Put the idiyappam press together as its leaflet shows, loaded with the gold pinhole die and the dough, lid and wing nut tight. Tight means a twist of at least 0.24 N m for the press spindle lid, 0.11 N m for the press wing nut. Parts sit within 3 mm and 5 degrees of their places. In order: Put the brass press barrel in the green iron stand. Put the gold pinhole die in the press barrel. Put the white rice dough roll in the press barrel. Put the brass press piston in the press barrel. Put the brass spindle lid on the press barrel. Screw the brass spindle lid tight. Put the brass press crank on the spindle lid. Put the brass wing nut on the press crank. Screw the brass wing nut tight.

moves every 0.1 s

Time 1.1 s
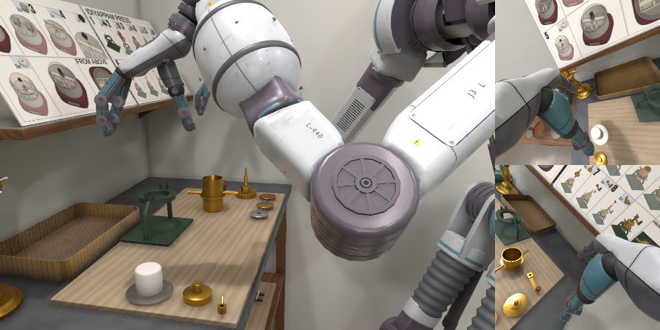C514 R476536586500600500401500483119t521487652i530630654m506630655e562571568 L455526431500600500599500517119t521514652i530370654m506370654e535541360

hold
B500502499
B501506497
B502512493
B503518490
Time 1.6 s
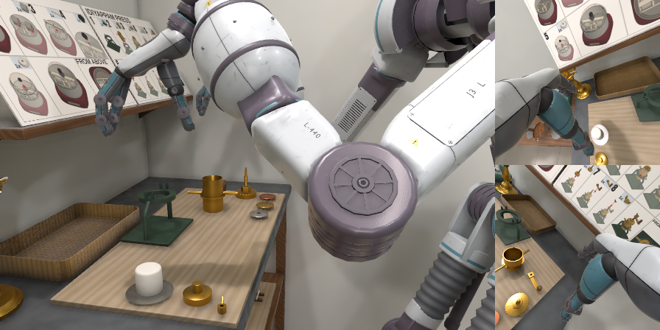C514 R477537585500600500401500484119t521487652i530630654m506630655e563571566 L455526430500600500599500516119t521514652i530370654m506370654e534541359

B503524487
B504528485
B504532482
B505535480
B505537479
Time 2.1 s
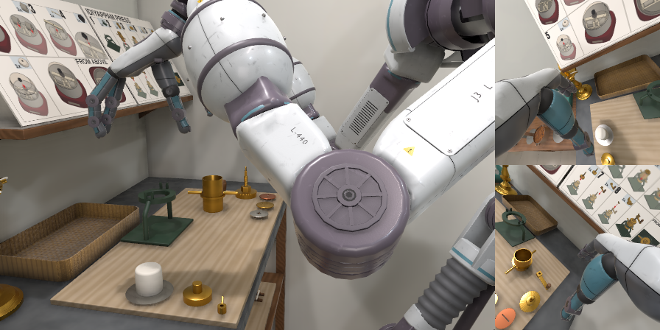C514 R486536578500600500400500490119t521487652i530630654m506630655e569571554 L454526424500600500600500510119t521514652i530370654m506370654e529541349

B506537479
B506537480
B505536480
B505533482
B504529483
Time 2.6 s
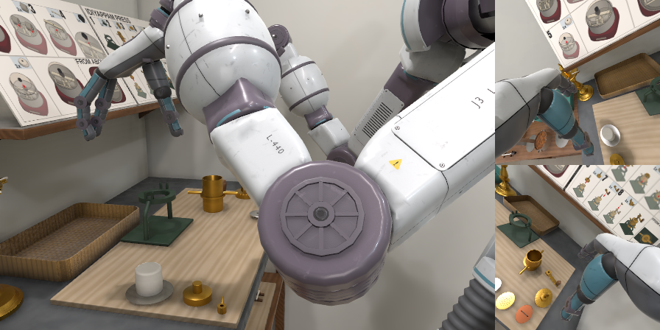C514 R494536568500600500400500497119t521487652i530630654m506630655e576571539 L452526418500600500600500503119t521514652i530370654m506370654e521541338

B504525486
B503520488
B502515492
B501509495
hold
